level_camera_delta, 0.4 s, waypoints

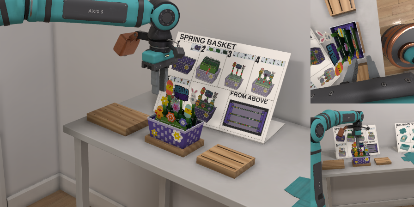R 28 545 1434, 0 100 0, -64 0 -77, 24. Camera 735, 1 38 92, 100 -3 0

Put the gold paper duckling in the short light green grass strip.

R496459470500500500500
